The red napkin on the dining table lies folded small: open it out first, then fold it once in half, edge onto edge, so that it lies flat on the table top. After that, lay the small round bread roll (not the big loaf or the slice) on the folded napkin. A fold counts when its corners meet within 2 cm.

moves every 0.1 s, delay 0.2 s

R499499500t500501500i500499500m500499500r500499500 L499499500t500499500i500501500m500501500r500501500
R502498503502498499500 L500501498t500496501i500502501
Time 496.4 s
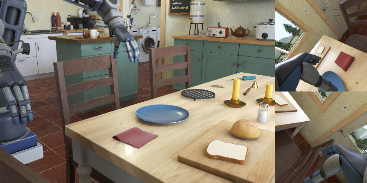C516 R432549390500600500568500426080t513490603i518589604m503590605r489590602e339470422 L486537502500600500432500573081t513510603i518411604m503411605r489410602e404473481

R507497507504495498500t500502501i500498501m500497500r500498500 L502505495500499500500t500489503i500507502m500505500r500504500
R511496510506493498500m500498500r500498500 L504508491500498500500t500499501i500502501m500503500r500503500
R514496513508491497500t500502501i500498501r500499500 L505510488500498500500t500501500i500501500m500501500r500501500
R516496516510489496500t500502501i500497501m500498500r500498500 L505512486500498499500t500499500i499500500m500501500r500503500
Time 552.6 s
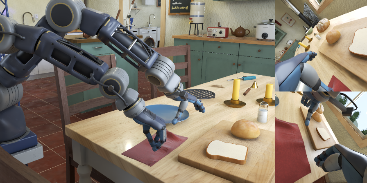C516 R509588428502600508599500485000t511539602i520541605m503544605r490542602e408509431 L544584466510599499419507442081t512531589i517390590m504389590r489389588e447498457

R462469496504501499500t500490501i499508500m501508500r500509500 L533487498499513493500t500500499
R459467495504501500500t501497501m501502500r500503500 L531490498499510493500t501500500
R458467495505501500500t501493501i499509499m501507500r500508500 L528492498499508494500
R458467495505501500500t501498501i499503499m500502500r500502500 L525494497500507496500
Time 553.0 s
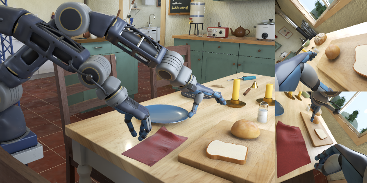C516 R496578427503599513599499484007t510529603i520548607m503549606r490549602e396495427 L559578465521598495410517460081t512531588i517390590m504389590r489389588e452502464

R458467496505501500500t501493500i499506499m500507499r500507500 L523495498500505497500
R458467495505501499500t501498500i499501500m500502500r500502500 L521496498499504497500
R458467495505501499500t501493500i499507500m500507500r500507500 L520497499500503498500
R458467495505501500500t501498501i499502500m500502500r500502500 L519498499500502498500
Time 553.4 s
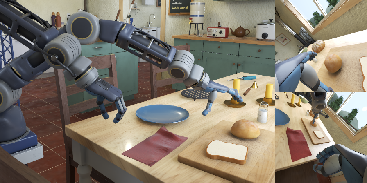C516 R478564425504598520598500482018t511524604i519555606m503555605r490555602e377481423 L572575463526596492408523469081t513531589i517390590m504389590r489389588e458510469

R459468495505501500500t501493501i500507500m500507500r500507500 L517499498
R460469496505501500500t500498501i500501500m500502500r500502500 L516499499500501499500
R464472496504501500500t500494500i500506500m500506500r500506500 L514500499500501499500
R469476496503501500500t500500499i500500499m500500499r500501500 L512500500
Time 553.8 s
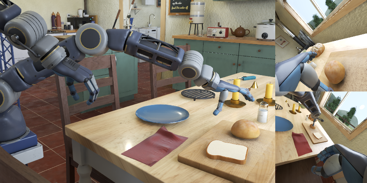C516 R460549424506596527598499480029t513518605i518560606m503560605r489561602e357473420 L580575462528595490407525472081t513531589i517390590m504389590r489389588e463519472

R475481497503501500500t500495500i500505500m500505500r500505500 L509500500
R480484498502500500500t500496500i500504500 L506500500
R488490499501500500500 L503499500
R495496500
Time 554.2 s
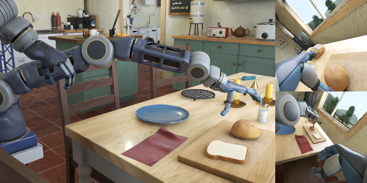C516 R446539422507594533598500479037t512515605i518564605m503564605r489565602e341470421 L586576462529595490407525473081t513531589i517390590m504389590r489389588e468529472

hold
hold
L501507500497500501500i500501500m500501500
L502517501495499502500t500499502i500501501r500502502
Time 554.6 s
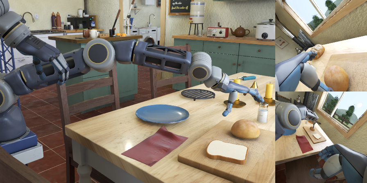C516 R443537422507594533598500479044t512511605i518568606m503568605r489568602e337470422 L587576462529595490407525473081t513531589i517390590m504389590r489389588e468531471

L502524502495498502500t500497503i500503502m500501501
L502524501495498501500t500498502i500504503m500504504r500504503
L501523501496499501500t500497502i500502501m500501501
L500521501497499501500t500491506i500505503m500503501r500504503
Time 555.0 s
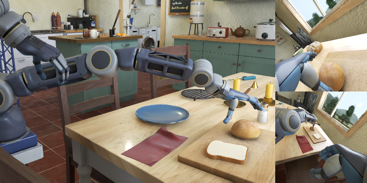C516 R443537422507594533598500479044t512511605i518568606m503568605r489568602e337470422 L588584462527595485407521470081t513530591i517392591m504390591r490391590e470536472

L500517500t500497503i501503503m500504503
L499512500i501500501m500502502
L499506500t500496502i500503501m500502501
Lt500501499i500501500m500501501
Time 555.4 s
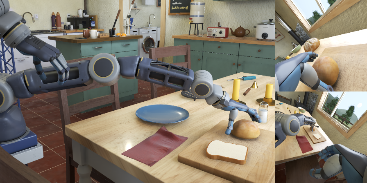C516 R443537422507594533598500479044t512511605i518568606m503568605r489568602e337470422 L589593462526595481407519468081t513524595i518396595m504394594r490395593e471543472

Lt500497502i500504503m500501501
Lt500490505i500507504m500503502
Lt500502499i500502502m500503503r500504503
Lt500497503i500509507m500511508r500511508
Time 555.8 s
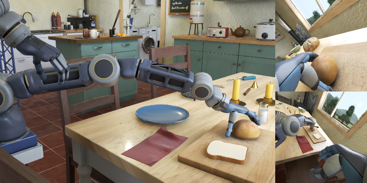C516 R443537422507594533598500479044t512511605i518568606m503568605r489568602e337470422 L589594462526595481407519468081t513522596i518399596m504396596r490396593e472543472

Lt500494504i500508506m500511507r500511508
Li500514506m500512506r500513506
Lt500493503i500515503m500512503r500514502
Lt500487503m500511501r500511501
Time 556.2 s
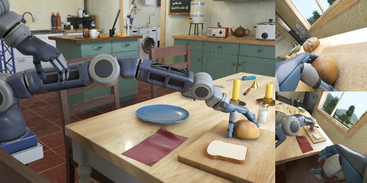C516 R443537422507594533598500479044t512511605i518568606m503568605r489568602e337470422 L589594462526595482407519468081t513516601i518407603m504407603r490406601e472543472

Lt500495502i500498500m500499500r500504500
Lt500497501i500496500m500497500r500501500
Lr500501500
hold
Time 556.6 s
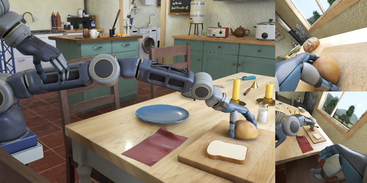C516 R443537422507594533598500479044t512511605i518568606m503568605r489568602e337470422 L589594462526595482407519468081t513508604i518414605m504414605r490418602e472543472

Lt500497501i500503501m500502500r500503500
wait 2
L499493500
L499486500
L499481501
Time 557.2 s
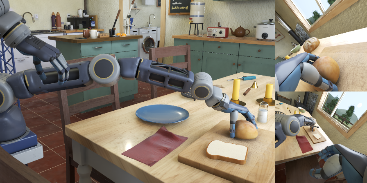C516 R443537422507594533598500479044t512511605i518568606m503568605r489568602e337470422 L589594462526595482407519468079t513507604i518416606m504414605r490420602e472543472

L499480501
L499480500
L499481500
L499488500
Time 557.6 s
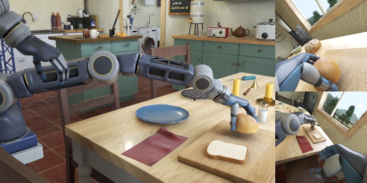C516 R443537422507594533598500479044t512511605i518568606m503568605r489568602e337470422 L589587462526595481407519468079t513506604i518416606m504414605r490420602e471541472

hold
hold
hold
hold
hold
